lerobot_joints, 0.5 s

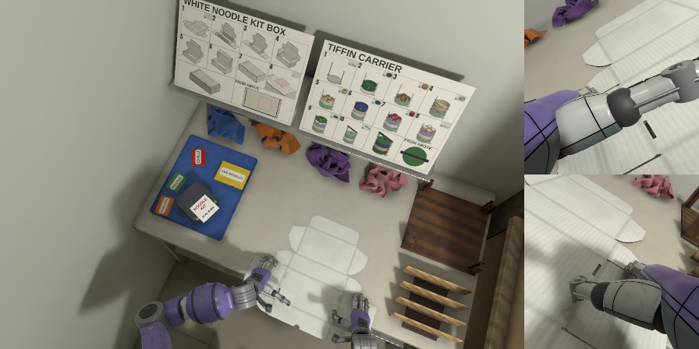R joints 47 29 -25 108 30 -85 26, 494 -154 806, -18 8 -98, 98 14 -17, 72, tips 76 62 94, 27 143 97, 2 155 99, -18 145 97. L joints 49 41 -40 119 27 -85 58, 457 156 808, -15 -13 -98, -98 -13 17, 96, tips 123 -4 33, 27 -143 97, 7 -154 101, -18 -145 98. Torso joints 421. Base. Camera 276 47 2332, 33 20 -92, 50 -86 -1
{"right_j1.pos": 46.8, "right_j2.pos": 28.8, "right_j3.pos": -25.0, "right_j4.pos": 108.1, "right_j5.pos": 29.8, "right_j6.pos": -84.7, "right_j7.pos": 26.0, "right_grip.pos": 75, "right_thumb_x.pos": 76.0, "right_thumb_y.pos": 62.3, "right_thumb_z.pos": 94.0, "right_index_x.pos": 26.7, "right_index_y.pos": 143.0, "right_index_z.pos": 97.2, "right_middle_x.pos": 1.8, "right_middle_y.pos": 155.3, "right_middle_z.pos": 99.2, "right_ring_x.pos": -18.2, "right_ring_y.pos": 145.4, "right_ring_z.pos": 96.8, "left_j1.pos": 49.3, "left_j2.pos": 41.1, "left_j3.pos": -39.7, "left_j4.pos": 118.5, "left_j5.pos": 27.3, "left_j6.pos": -84.9, "left_j7.pos": 57.8, "left_grip.pos": 100, "left_thumb_x.pos": 122.7, "left_thumb_y.pos": -3.7, "left_thumb_z.pos": 33.3, "left_index_x.pos": 26.9, "left_index_y.pos": -143.4, "left_index_z.pos": 96.8, "left_middle_x.pos": 6.5, "left_middle_y.pos": -154.1, "left_middle_z.pos": 101.0, "left_ring_x.pos": -17.5, "left_ring_y.pos": -144.9, "left_ring_z.pos": 97.6, "t1.pos": 420.7, "forward.pos": 0.0, "left.pos": 0.0, "turn_left.pos": 0.0}

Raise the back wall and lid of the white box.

{"right_j1.pos": 47.0, "right_j2.pos": 28.7, "right_j3.pos": -25.1, "right_j4.pos": 107.8, "right_j5.pos": 29.9, "right_j6.pos": -85.0, "right_j7.pos": 26.1, "right_grip.pos": 70, "right_thumb_x.pos": 75.9, "right_thumb_y.pos": 62.4, "right_thumb_z.pos": 94.0, "right_index_x.pos": 26.6, "right_index_y.pos": 143.1, "right_index_z.pos": 97.0, "right_middle_x.pos": 9.5, "right_middle_y.pos": 146.2, "right_middle_z.pos": 110.8, "right_ring_x.pos": -18.1, "right_ring_y.pos": 145.4, "right_ring_z.pos": 96.8, "left_j1.pos": 48.9, "left_j2.pos": 41.1, "left_j3.pos": -39.7, "left_j4.pos": 119.1, "left_j5.pos": 27.1, "left_j6.pos": -85.3, "left_j7.pos": 58.3, "left_grip.pos": 100, "left_thumb_x.pos": 122.1, "left_thumb_y.pos": -0.6, "left_thumb_z.pos": 32.0, "left_index_x.pos": 27.0, "left_index_y.pos": -143.4, "left_index_z.pos": 96.9, "left_middle_x.pos": -2.1, "left_middle_y.pos": -151.4, "left_middle_z.pos": 103.7, "left_ring_x.pos": -17.5, "left_ring_y.pos": -144.9, "left_ring_z.pos": 96.6, "t1.pos": 420.6, "forward.pos": 0.0, "left.pos": 0.0, "turn_left.pos": 0.0}
